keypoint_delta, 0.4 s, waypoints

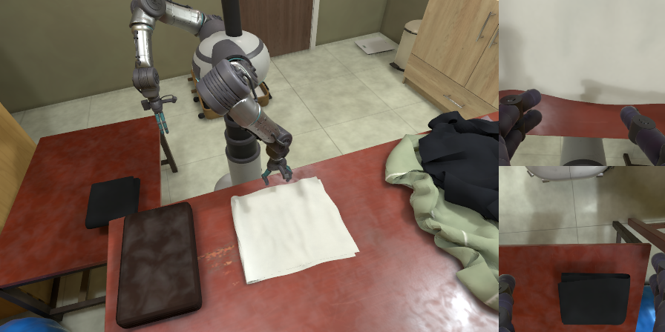R -346 611 782, 0 100 0, 29 0 -96, 83, tips 0 -50 96, 8 49 97, -8 49 97. L 31 677 555, 0 100 0, -97 0 -26, 51, tips 0 31 96, 8 -31 97, -8 -31 97. Camera 1472, -6 74 67, 100 8 0

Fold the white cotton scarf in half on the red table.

R500500500 L426500475510501502492501499t500497500i500506500m500505500
